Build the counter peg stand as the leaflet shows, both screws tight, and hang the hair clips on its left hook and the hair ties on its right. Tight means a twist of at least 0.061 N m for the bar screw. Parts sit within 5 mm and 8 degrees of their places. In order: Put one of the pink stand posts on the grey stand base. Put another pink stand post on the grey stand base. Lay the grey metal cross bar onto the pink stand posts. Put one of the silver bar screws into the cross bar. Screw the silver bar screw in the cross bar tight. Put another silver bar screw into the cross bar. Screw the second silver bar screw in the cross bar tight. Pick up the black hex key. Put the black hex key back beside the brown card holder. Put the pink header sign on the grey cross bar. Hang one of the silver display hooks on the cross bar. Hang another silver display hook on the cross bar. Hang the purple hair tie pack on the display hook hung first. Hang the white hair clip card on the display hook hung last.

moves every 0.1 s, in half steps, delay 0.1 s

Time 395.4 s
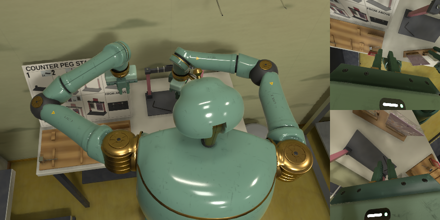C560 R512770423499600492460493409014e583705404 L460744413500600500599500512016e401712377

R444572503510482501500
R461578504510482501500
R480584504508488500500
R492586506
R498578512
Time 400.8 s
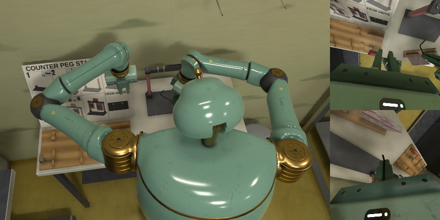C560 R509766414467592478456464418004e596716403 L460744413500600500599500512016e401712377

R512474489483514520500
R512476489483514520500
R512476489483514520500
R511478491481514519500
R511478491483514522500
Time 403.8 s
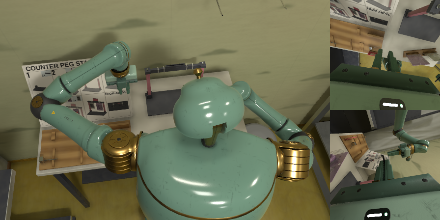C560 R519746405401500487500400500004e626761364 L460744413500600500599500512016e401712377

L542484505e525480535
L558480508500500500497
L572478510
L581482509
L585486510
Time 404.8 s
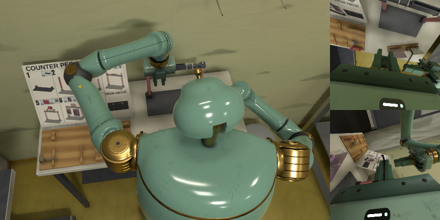C560 R519746405401500487500400500004e626761364 L496737418499600500599501512018e429703403

L577512509
L565518508e559522521
L548518507
L532514504
L516508501
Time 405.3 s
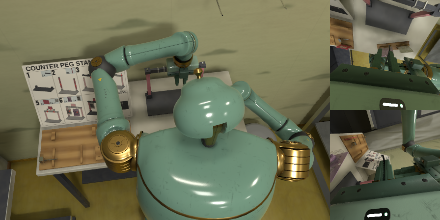C560 R519746405401500487500400500004e626761364 L515740420499600500599501512018e447705410

hold
hold
hold
L500500500
L500502500
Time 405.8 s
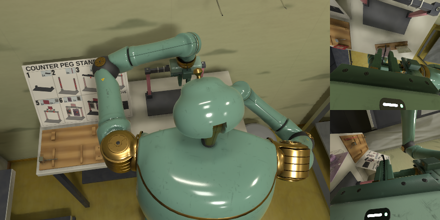C560 R519746405401500487500400500004e626761364 L517742421500600500599500512018e449706410

L501506498
L501508498
L500510500
L500510500
L501510498503500499500
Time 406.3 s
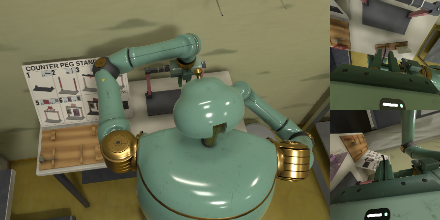C560 R519746405401500487500400500004e626761364 L517743421500600500599500512018e449707410

L501510498
L501510498
L501512498
L501512498
L501510498
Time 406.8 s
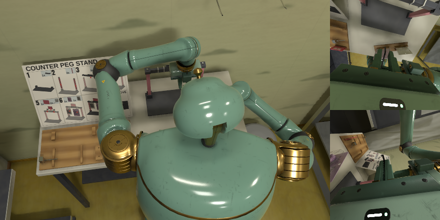C560 R519746405401500487500400500004e626761364 L518747421501600501599499512018e448710410

L500508500
L500506500
L499504497
hold
hold
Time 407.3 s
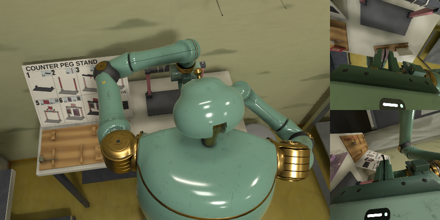C560 R519746405401500487500400500004e626761364 L518749421501600501599499512018e448712410

L500498500500500500482
hold
hold
hold
hold
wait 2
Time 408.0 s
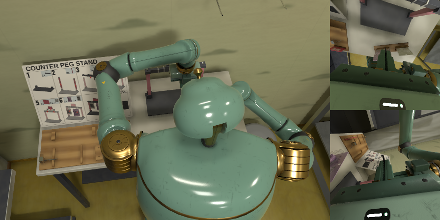C560 R519746405401500487500400500004e626761364 L517749421501600501599499512003e448712410

hold
R498498499500500500514
R500498500500500500512
hold
R501500498 L501500498
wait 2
R511498499
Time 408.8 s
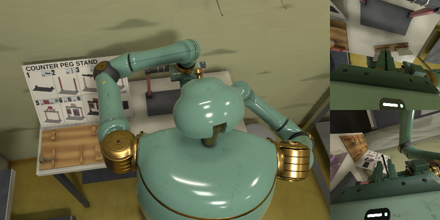C560 R519746405401500487500400500016e626761364 L518749421501600501599499512003e448712410

R525498501
R541500504
R555500507
R567498513500506500500
R574498519500510500500
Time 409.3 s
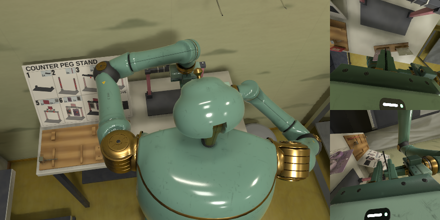C560 R530745406401500488500400500016e631759361 L518749421501600501599499512003e448712410

R574500523500512500500
R574502530500512500500
R571504533500512500500
R571504535499512502500
R568506538499512502500
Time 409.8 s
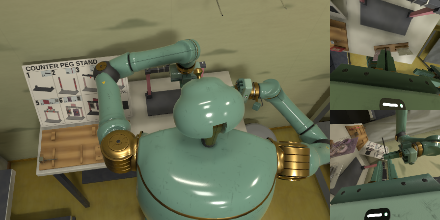C560 R550746414400501499499400501016e641754353 L518749421501600501599499512003e448712410

R566508544500512500500
R565508548500512500500
R562506549500512500500
R553506544500510500500
R546506542500510500500
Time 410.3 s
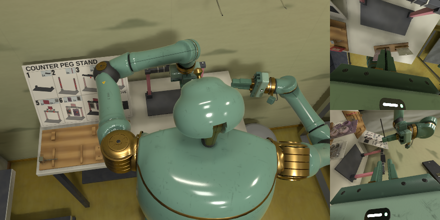C560 R568748426401500511500400501016e645751351 L518749421501600501599499512003e448712410

R533504534500508500500
R521502521
R510500509
R504500501500502500500
hold
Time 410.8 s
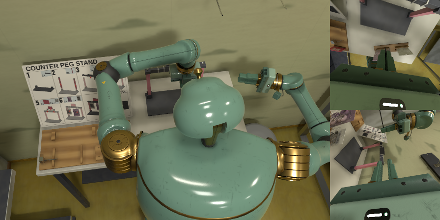C560 R575749432401500515500400501016e645750353 L518749421501600501599499512003e448712410

hold
L496498501500496500500
L491496503500490500500
R498498499 L484494505500482500500
L479494508500474500500
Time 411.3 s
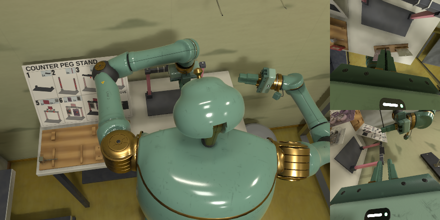C560 R575749432401500515500400501016e645750353 L516749421501600501599499517003e447711410

L476492511500468500500
L473492512500466500500
L472492514500464500500
L472490516498464499500e477492493
L470492516498464499500
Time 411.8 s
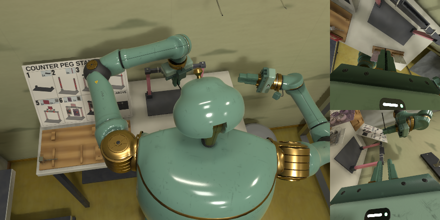C560 R575749432401500515500400501016e645750353 L509747425501600501588499547003e441707408

L470494516500464500500
L472494516502464501500
L472494516499464502500
L471496518499466502500
L473498521500466500500
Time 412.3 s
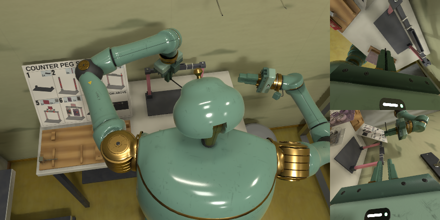C560 R575749432401500515500400501016e645750353 L501745429500600500568500574003e435704406

L473498519500464500500
L473498519500464500500
L473498521500464500500
L474498521500464500500
L474498521500464500500
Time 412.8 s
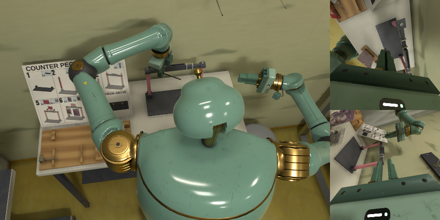C560 R575749432401500515500400501016e645750353 L494745435500600500539500592003e431702404

L474500521500464500500
L476500524500464500500
L476500524502464501500
L475502526502464501500
L475502528500464500500
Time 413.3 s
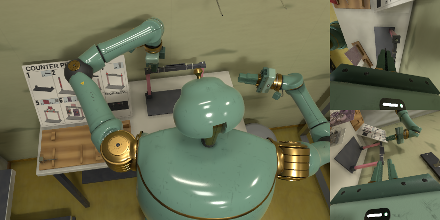C560 R575749433401500515500400501016e645750353 L487745441500600500506500600003e428700402

L476502528500468500500
L480506525502472501500
L485512520502480501500
L491514516500486500500
L495508509
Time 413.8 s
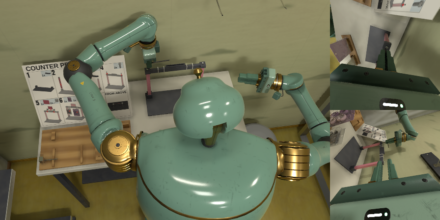C560 R575749432401500515500400501016e645750353 L482748448500600500481500598003e427700402

hold
hold
L500502500
L499504502
L499506502
L498504499
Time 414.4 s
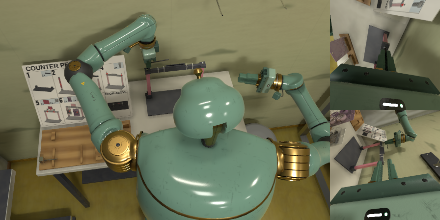C560 R575749432401500515500400501016e645750353 L482749449500600500479500598003e428701402

hold
hold
L500502500500498500500
hold
hold
